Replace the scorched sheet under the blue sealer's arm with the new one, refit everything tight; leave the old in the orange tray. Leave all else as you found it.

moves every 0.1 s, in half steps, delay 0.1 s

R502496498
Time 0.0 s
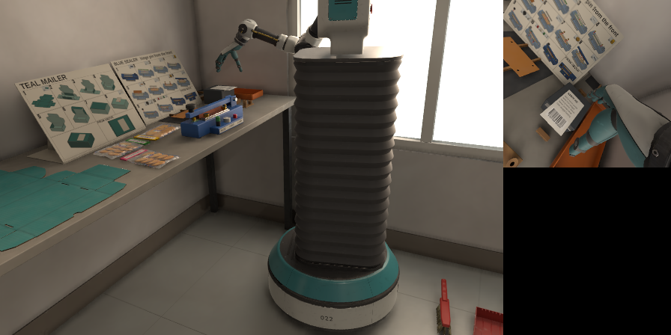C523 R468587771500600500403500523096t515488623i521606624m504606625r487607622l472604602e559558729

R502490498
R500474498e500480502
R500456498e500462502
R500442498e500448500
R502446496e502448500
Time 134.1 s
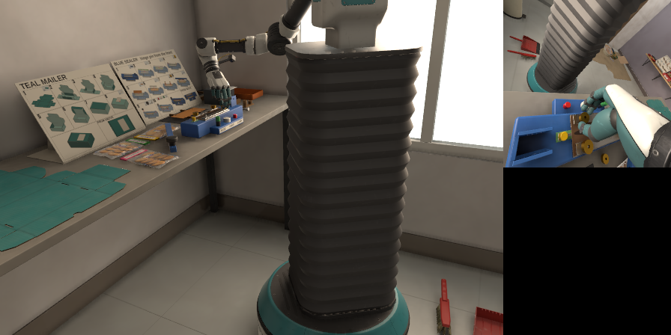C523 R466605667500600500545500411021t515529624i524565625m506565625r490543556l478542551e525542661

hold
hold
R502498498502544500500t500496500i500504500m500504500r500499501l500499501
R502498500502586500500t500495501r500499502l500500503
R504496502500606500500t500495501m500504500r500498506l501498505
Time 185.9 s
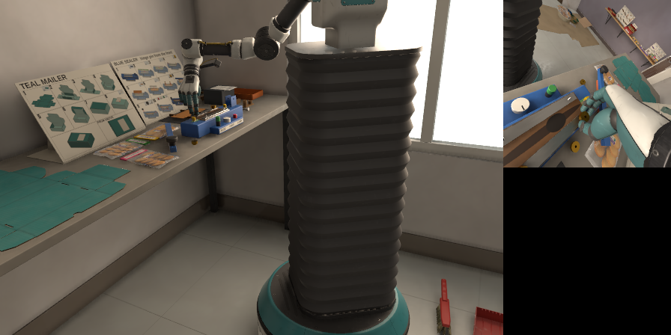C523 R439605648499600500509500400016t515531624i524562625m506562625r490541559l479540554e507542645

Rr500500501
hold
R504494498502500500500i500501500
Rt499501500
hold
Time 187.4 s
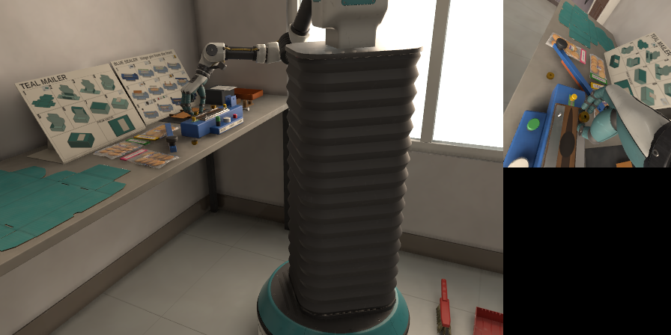C523 R440605647501600500412501452029t515525624i524569625m506569625r490540565l479539559e539552655

R500498496500598502500r500500501l500500501
R500498498502602502500
R500498498502606500500
R500498498502612500500
R500498498502614500500
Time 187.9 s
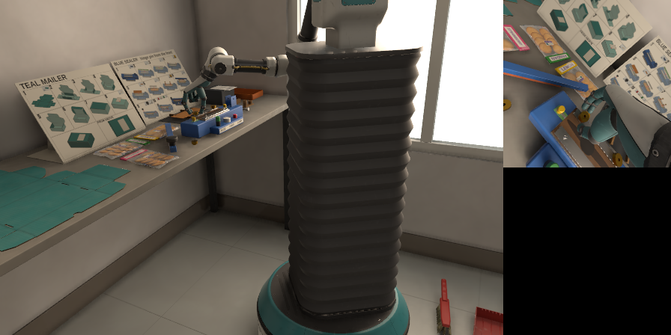C523 R440605648500600499407501537030t515524624i524569625m506570625r490540566l478539559e543562635

R500498498502616500500
R500498498502616498500
R498496498502616498500
R498496498502616498500
R500496498502616498500t500501500i500498500m500499500
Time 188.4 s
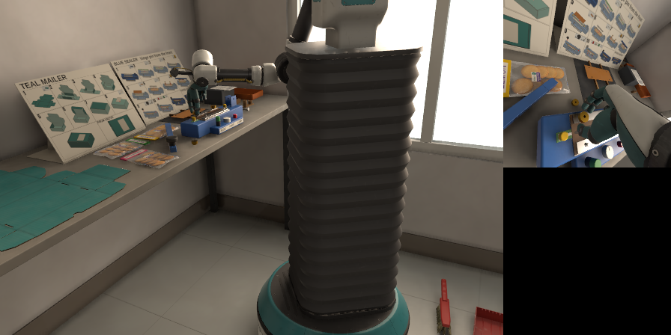C523 R440605648500600499480501598030t515524624i524569625m506570625r490540566l478539559e525562617

R502496496502614498500t500504500i500496500m500496500
R502494498502612498500i500496500
R502494498502552498500i500496500m500496500
R502494500502468498500t500503500i500496500m500496500
R506498499500408500500
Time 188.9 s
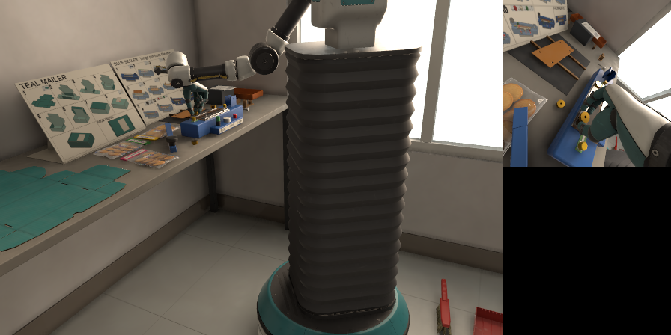C523 R439605648500600500533500594021t515528624i524564625m506565625r490540566l478539559e511555613

R506494499500390500500t500503500
R504494498500386500500t501508498i499496499m500496499
R500496498500384500500t502522493i498489497m500490496r500500497l501501498
R500498498500384502500t503530487i497483494m499486493
R500496498500386502500t502526489i497485494m499488494r500500497l501501497
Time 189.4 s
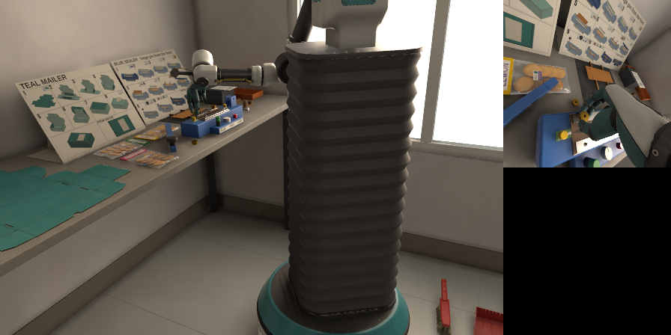C523 R440605648501600500441501581013t515533623i524562625m506561624r490540564l479539558e534564622

R500496498500386502500t502522492i497485495m499488496r500500497l501500497
R500496498500386502500t502518494i498488496m500490497r500500497
R500496498498388502500t502515495i499490497m501492498r500500497l500500498
R500496498498392502500t501511497i499492498m501495498r500500497l500500498
R500496498498398502500t500507498i499495498m501497498l500500498
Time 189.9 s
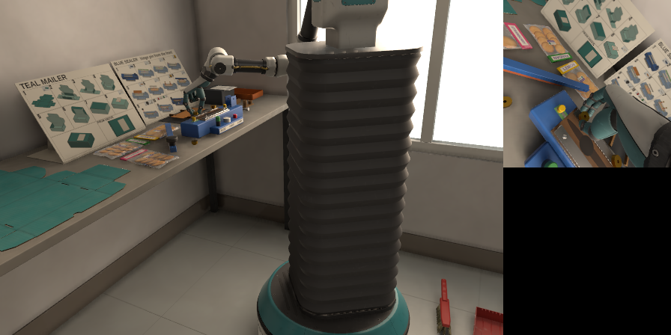C523 R440605648501600501400501497013t515533624i524561625m506561625r490540560l479540554e543559645

R500496498498402500500t500504499i499496499m500498499r500501497l500501498
R500496498498404500500t501503499i499497499m500499499r499501499
R500496498498404500500t501502500m500499500r499502500
R500496498498402500500l500500501
R500496498498398500500t502505499m500498500r500501501
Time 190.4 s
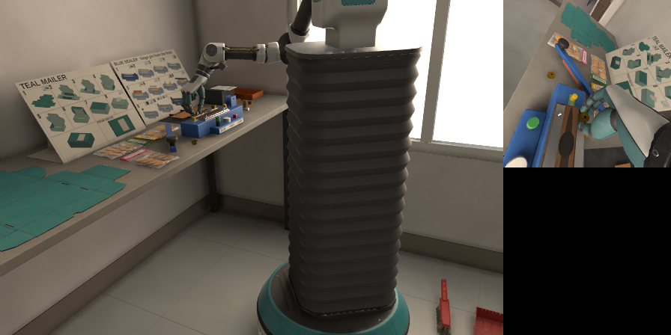C523 R440605647500600501435501424016t514531624i524561625m506562625r490542558l479541553e532549656

R500496498498394500500
R500496498498394498500t501504499m500499500
R500496498500398498500t500503499i500498499
R502496496500416500500t500502499r500500501l500500501
R503494494500452500500
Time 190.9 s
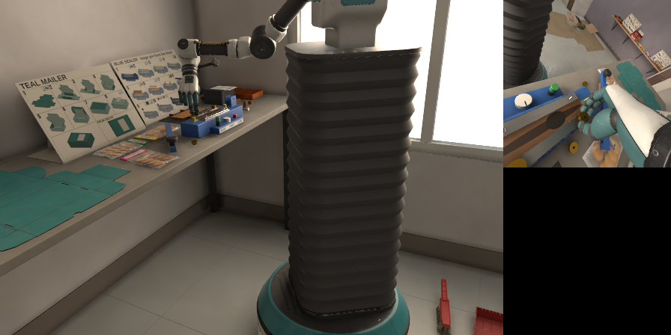C523 R439605647500600500515500401016t515530624i524561625m506561625r490542559l478540554e504541644

R504496496t501506498i499497499
R504496498t501511498i499496499m500497499r500500499l501500499
Rt501514496i499494498m500496498r500501498l501501498
Rt501510498i499496499m500497499r500501497
R502490496l500501498
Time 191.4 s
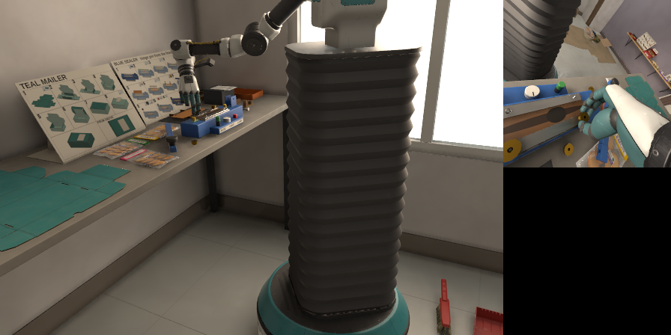C523 R439605647500600500522500402015t515531624i524561625m506561625r490542558l479541553e502539642

R502484496i499496499m500497499r500501498
R502474498t501509498
R504466498t501506498i500497499m500499499
R504464500t500503499i500498499m500500499r500499501l500500501
R504470500r500499502l500499502
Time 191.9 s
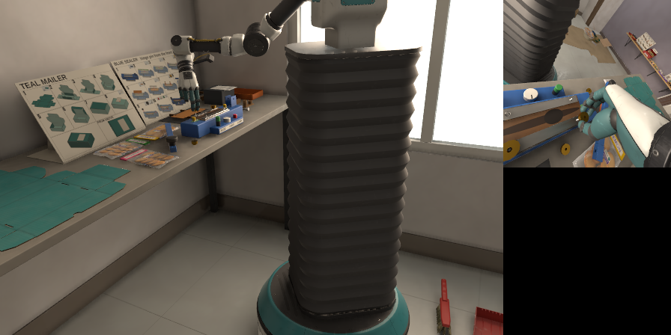C523 R439600647500600500522500402015t515531624i524561625m506562625r490543556l478542551e504540644

R502480498i499498500m500499500r500499503
R502490498t501507498i499496499m500497499
Rt501509498i499494499m500495499r500500499l501500500
Rl500501499
Rt501508498i499495499m500496499r500501498l500501498
Rt501507499i499496499m500497499r499501498
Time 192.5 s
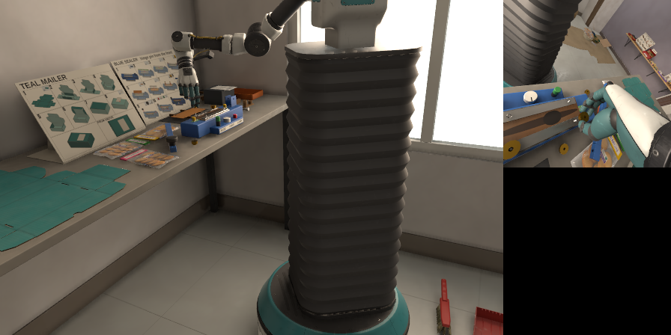C523 R440598647500600500522500402015t515531624i524561625m506561625r490542558l478541552e505540645

Rt501505499i499497499m500499499r499500499
R502496500t501503499i499498499r500500501l501499501
Rr500499502l501499502
Rm500499500r500499503l501499503
hold
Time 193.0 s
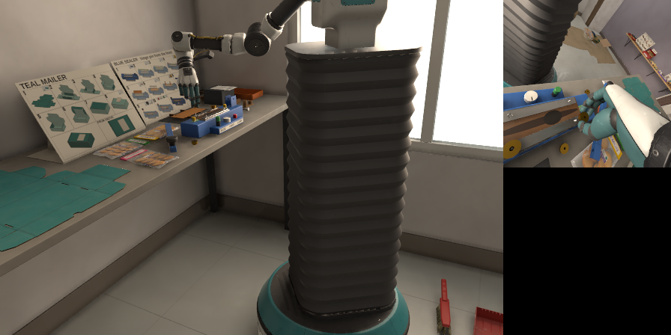C523 R439598647500600500522500402016t515530624i524561625m506562625r490542558l478541552e504540645

R504496498t500506498i500497499m500498499
Rt500507499i499496499m500497499r500500499l500500499
R502498502500506500500r500501498
R495500506500520500500t501507498l500501498
R489504513500538500500r500501498
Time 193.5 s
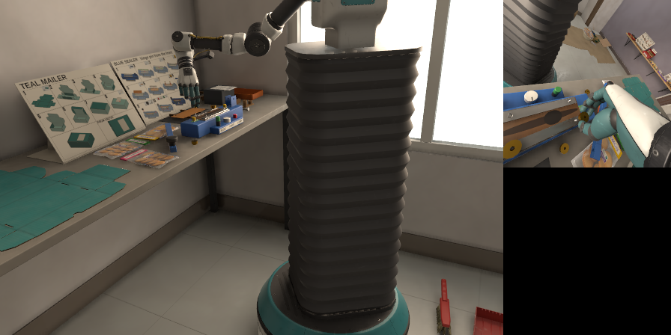C523 R439598648500600500519500402015t515531624i524561625m506562625r490542558l478541553e505540646

R484510519500554500500t501504499i500497499m500498499
R482514522500566500500r500499500
R480516526500574502500t501506499i499496499m500497499r500500501l501500501
R478516526500578502500t501508498i499496499l501500500
R475516528500580502500r500501499
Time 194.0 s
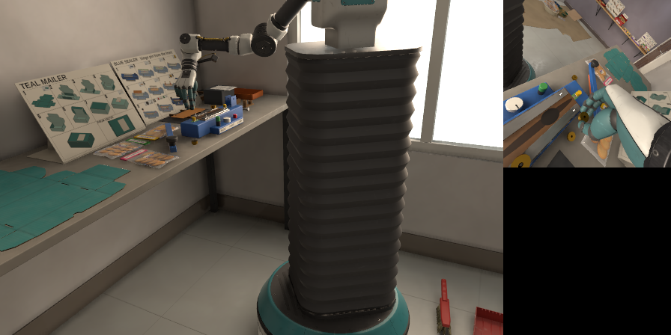C523 R434602654500600500468500405015t515531624i524561625m506561625r490542558l479541553e514542653

R476516526500578500500t500506498m500498499l500500499
R478518526502578500500t500504499i500497499r500500499
R476518526502580502500r500499501l500500501
R476518526502578502500l500499501
R476516526500578502500t501506498i499497499
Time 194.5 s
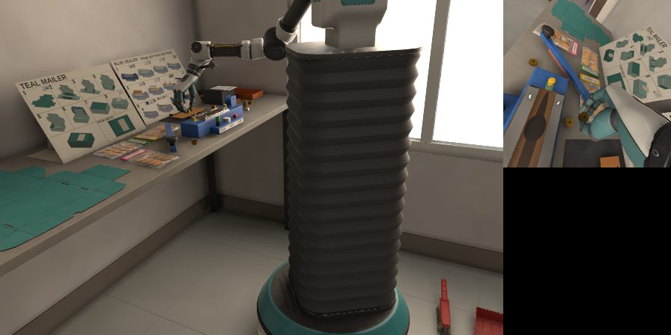C523 R428607661501600500415501447015t515531624i524561625m506561625r490542558l478541552e523547653

R476516526502578502500
R478518524502574502500t501507498r500501499l500501499
R478514520502568500500t501509498i499495499m500496499
R480512516502558500500t501511497i499494498m500495498r500501498
R485510513502546500500
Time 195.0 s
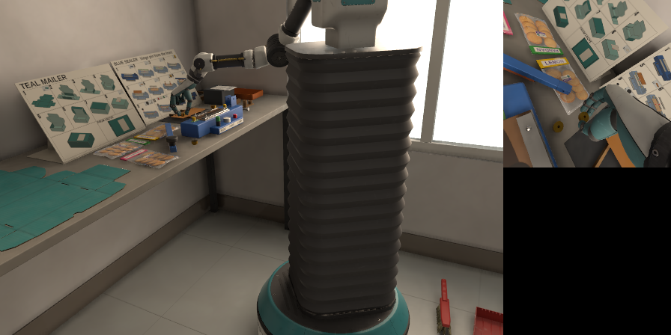C523 R422612668500600499400500506015t516532624i524561625m506561625r490543557l478541552e522552645

R491514509502532500500t500509498l500500499
R495524506502520500500t500507499i499496499m500497499
R500532502502510500500t500506499m500498499
R500530498t501505499i499497500l501500500
R502524498t501503499i499498500m500499500r500500501l501500501
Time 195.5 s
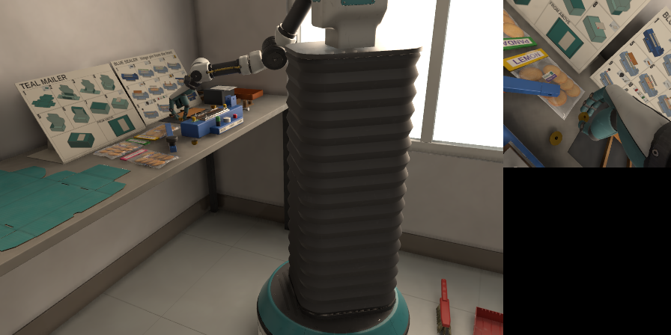C523 R420618670500600500404500527015t515531624i524561625m506561625r490543556l478542551e518552640

R502518498r500499502l501499502
R502512498t500502500i500499500m500499500r500500501l500500501
Rt500501500m500500499r500500499l500500499
R502498498t500498500i500502500m500502500
Rt500496500i500504500m500504500l500500499
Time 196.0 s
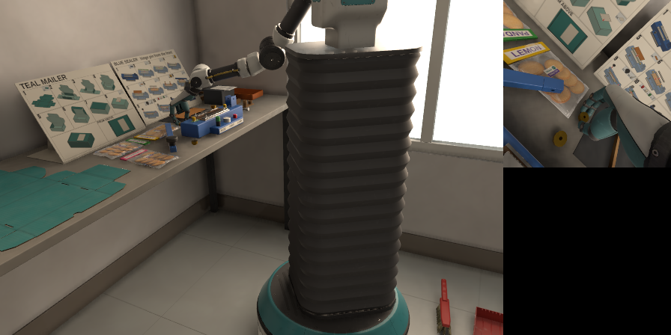C523 R420622670500600500404500527017t515530625i524562626m506562625r490542557l478541552e516552638

Rt500491500i500511499m500510500r500500501l500499501
Rt500491500i500511499m500510500r500498503l501498503
Rt500494500i500507500m500507500r500498506l501498505
Rr500500505
Rr500500503
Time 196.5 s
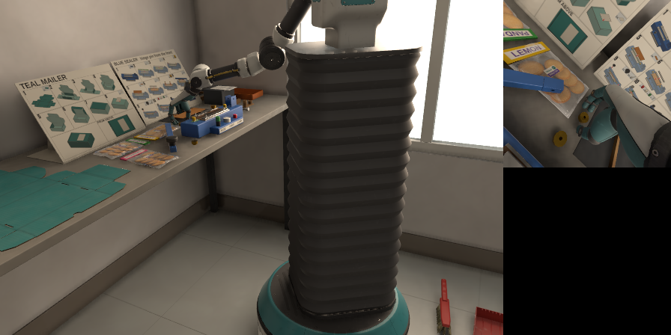C523 R420622670500600500404500527037t515521625i524573626m506573625r490540561l479539555e516552638

Rr500500502l500500502
Rr500500502
Rl500500502
Rr500500502l500500502
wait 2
R504478498500504500500r500499501
R506462499500508500500
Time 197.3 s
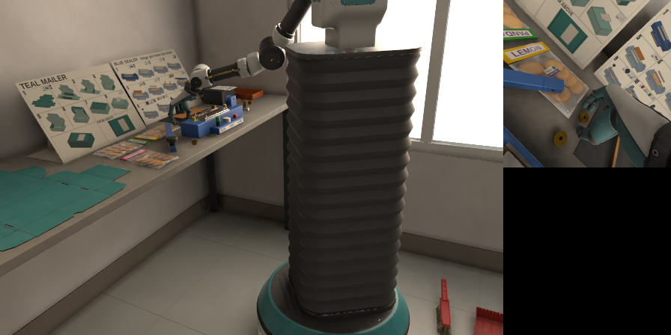C523 R420622670500600500404500527038t515520625i524573626m506573625r491541565l478539559e517552639

R514458501500518500500
R522464502500530500500
R532470501500544500500
R538470500500556500500
R548464502500572500500
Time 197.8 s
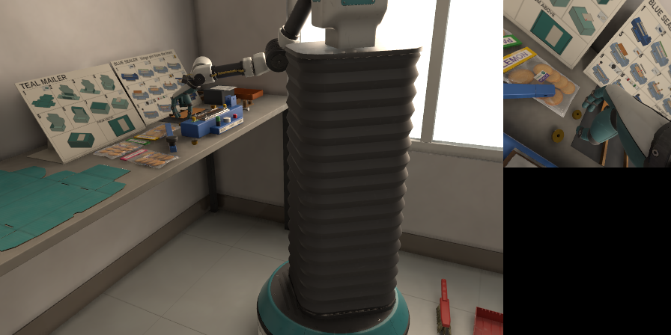C523 R425614671500600500413500550038t515520625i524573626m506573625r491540566l478539559e525556639

R556458503502582500500
R562456504502588500500
R562456506500590498500
R560456506500590498500
R558456505500588498500
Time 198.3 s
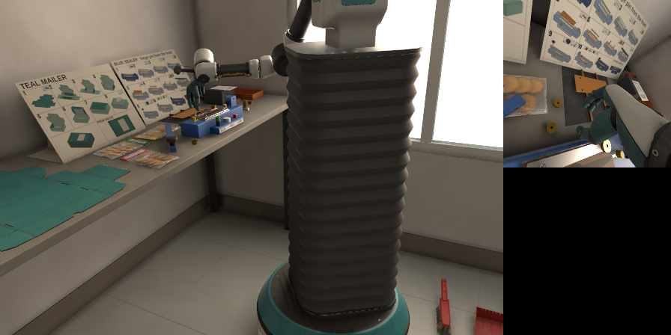C523 R439604672499600500468500595038t515520625i524573626m506573625r491540566l478539559e527558636

R556460503500584498500
R550462503500576498500
R542468500498564498500
R536474499498554498500
R528484501500540498500
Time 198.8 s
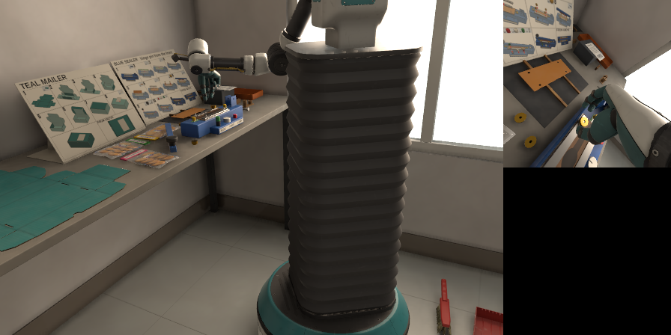C523 R451596673499600500532500595038t515520625i524573626m506573625r491540566l478539559e523556635

R522496500500530498500
R514510499500518498500
R506516499
R502512498498502500500
R502504498
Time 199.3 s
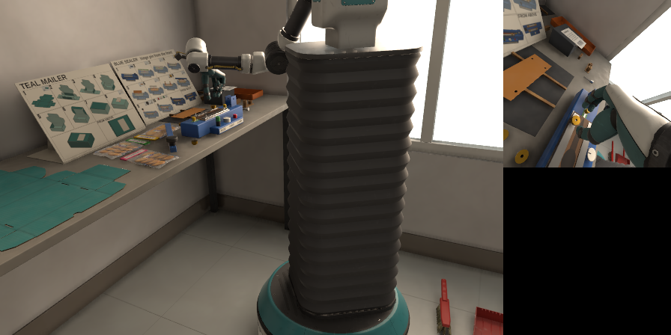C523 R455597673500600500549500587038t515520625i524573626m506573625r491540566l478539559e522556635

hold
hold
hold
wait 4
R500516500
R500534500
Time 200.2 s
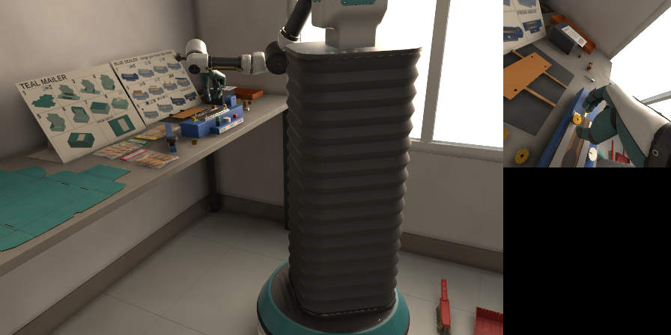C523 R455599674500600500549500587038t515520625i524573626m506573625r491540566l478539559e522556635

R502538498
R502528496
R502514496
hold
hold
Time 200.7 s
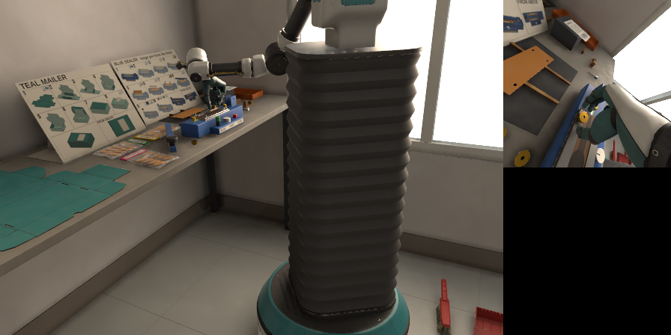C523 R455606673500600500549500587038t515520625i524573626m506573625r491540566l478539559e522557634

Rt500507500i500493499m500494500
Rt500511500m500489500
Rt500505500i500494500
Rt500505500i500495500m500495500
Rt500503500i500496500m500498500
Rt501510498i499496499m500496499r500500499
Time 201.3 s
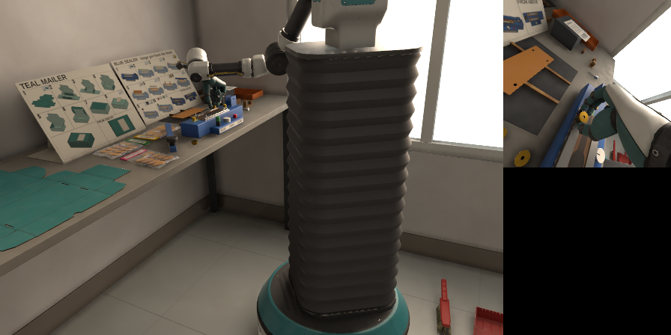C523 R455606673500600500549500587020t515528625i524565625m506563625r491540566l478539559e522557634

Rt502521493i498492497m500490496r500500497l501501498
Rt502523491i498491497m500490495
R502496500502492500500t501513496i499496499m500495498r500500497l501501497
R502496502500456500500t502509497i500497499m499496498r500500497
R502496502500416500500t502512496i500496498l500500498
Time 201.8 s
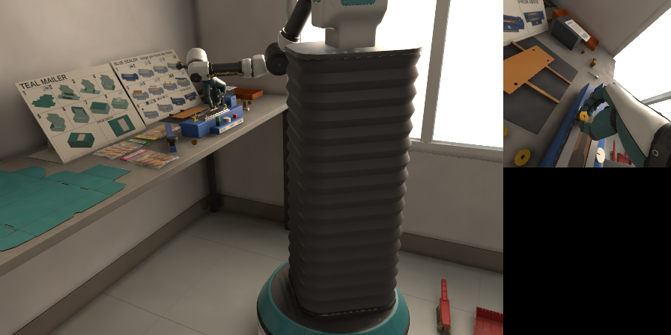C523 R455606673500600500545500589015t515532624i523563625m507561624r491540563l479540557e525558634

R502496502500392500500t501511496r500500497l500500498
R502494500502386502500t501513496l500500498
R500494500502386502500t501518494i499493498m500494498r499500497l500500498
R500494500500384502500t501522492i499491498m500492497l500501498
R500494498500384500500t501523491i498490497r500501498l500501498
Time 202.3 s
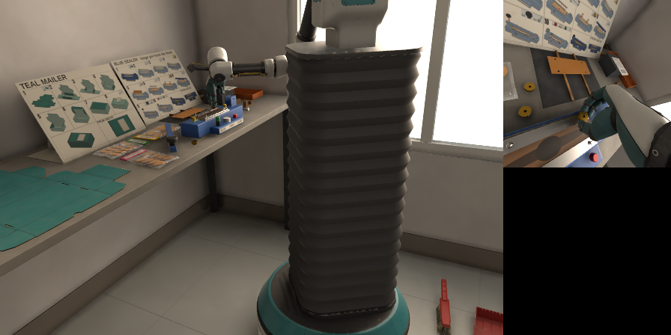C523 R455606674501600500457500590014t516532624i524562624m506559624r490540559l479540554e549558648

R500496498500386502500m500492497l500501498
R498496498500390502500t500520493r500501499
R500496496498392502500t499517494i499491497m500493497r499501499
R500496496498404502500t499515495m500494497
R500496496498420502500t499513496i500494498r500501499
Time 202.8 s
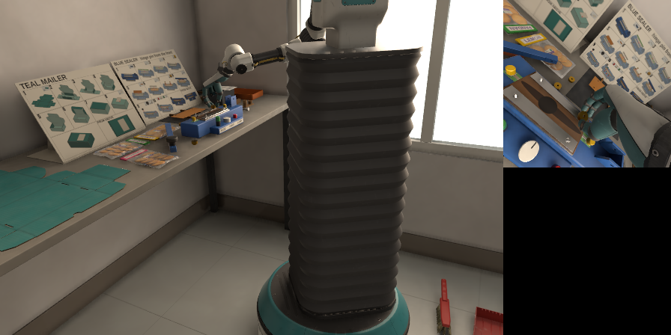C523 R455606674500600500402500518013t516533623i523563625m506560625r490541557l478541551e558540671

R500496496500430500500t500511497i499493498m500495498r500502499
R500496496500434500500t500510497
R502496496500434500500t500511497
R502496496500432500500i499494499
R502498496500432498500t501512497m500494498
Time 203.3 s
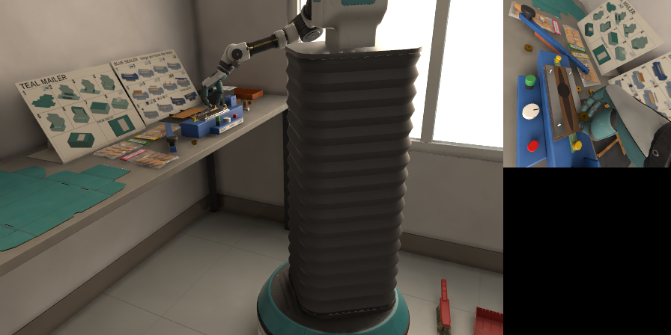C523 R455606674500600501409500459014t514533624i523563625m506561625r490543556l478541551e551531678

R502498496498426498500
R502498496498420500500t501510497
R502498496498412500500t500507498i500496499m500496499
R502498498500400500500t500505499i500497499
R502498498502392500500t500503499i500498499m500498499
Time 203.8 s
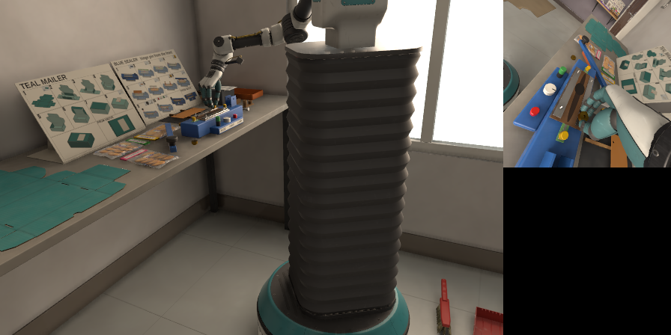C523 R455606674500600500455500411014t514532624i524563625m506561625r490543556l478541551e533536671

R504498496502390498500t500501500i500499500m500499500
R504496496500412498500t500499500i500501500m500501500
R504496496500482498500t500497500i499503500m500504500
R504496500502554498500t500495500i499506500m500507500
R510496503502598498500t500494500i500504500m500507500r500499502l500499504
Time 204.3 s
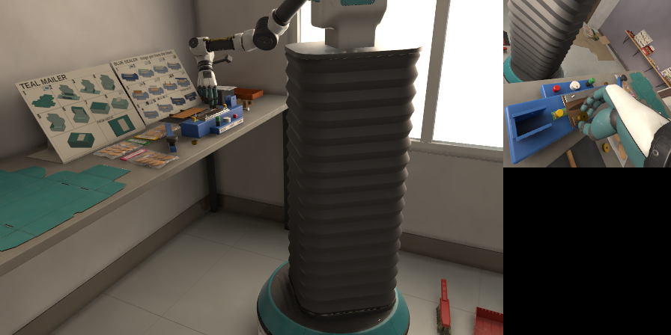C523 R454606673500600500509500400020t514529624i523565625m506563625r490543556l478541551e519537662

R508494501500612500500t500495500r500498506l500499503
R504494496500606502500i501501500r500499504l501498506
R501494494500594502500r500497504l501499504
R499494494500586502500r500498504l500500503
R498496496500578502500l500500502
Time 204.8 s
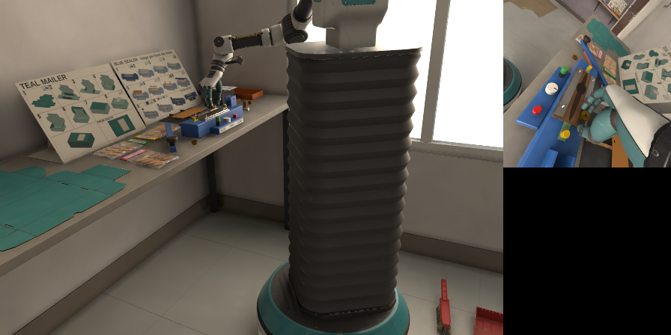C523 R455606674501600501431501428030t514524624i524569625m506569625r490540562l479539557e546532677

R498496496500572502500t501500500
R498496496500568502500r500501501
R501496494500568502500r500501501l501500501
R499494494500568504500r500501501
R499494494500568502500r500501501
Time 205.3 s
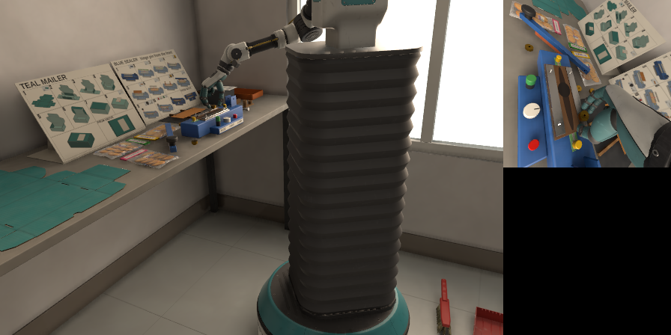C523 R455606674501600500402501481030t515524624i524570625m506569625r490540565l479539559e556535675

R498496496500576502500
R498498496502588500500r500500501
R500498496502600500500
R498496496502608500500
R498496498502614500500
